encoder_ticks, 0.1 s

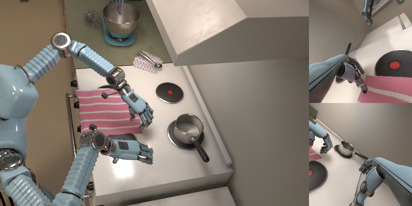R joints 104 91 -60 125 -104 77 -117, 550 -201 1062, 0 0 -100, 100 0 0, 108, tips 16 23 126, 25 155 127, 7 155 127, -11 156 122, -28 156 103. L joints 114 67 -96 95 111 -33 -3, 643 47 965, 0 1 -100, -66 76 0, 44, tips 16 -59 127, 25 -120 128, 6 -119 127, -11 -120 122, -28 -122 106. Torso joints 261. Camera 283 -840 2183, 29 60 -74, 95 -26 16
3226,3082,1361,3467,868,2925,716,108,16,23,126,25,155,127,7,155,127,-11,156,122,-28,156,103,3345,2813,959,3125,3316,1672,2015,44,16,-59,127,25,-120,128,6,-119,127,-11,-120,122,-28,-122,106,261

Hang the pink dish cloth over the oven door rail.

3226,3082,1361,3467,868,2925,716,108,16,23,126,25,155,127,7,155,127,-11,156,122,-28,156,103,3339,2810,965,3119,3326,1667,2004,43,17,-58,127,25,-120,128,6,-119,127,-11,-120,123,-28,-122,106,261
